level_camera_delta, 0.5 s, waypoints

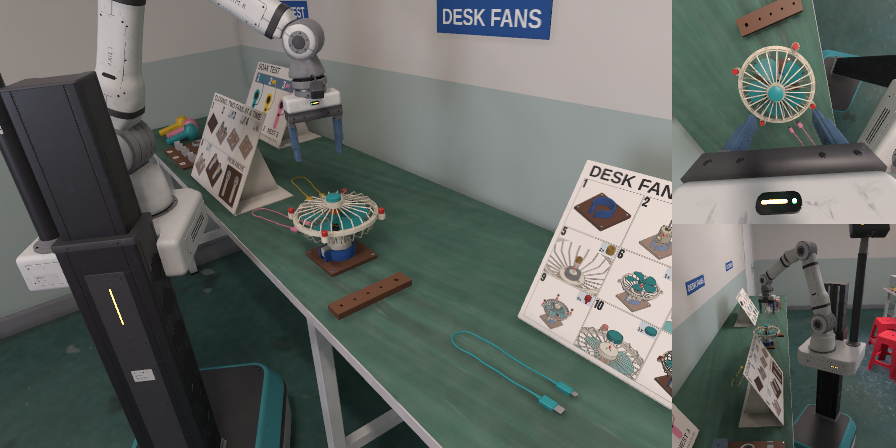R -73 341 990, 1 100 -1, -95 0 -30, 80. Base. Camera 603, -5 46 88, 99 11 0

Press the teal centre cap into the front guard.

R497487501500500501500 B500500500
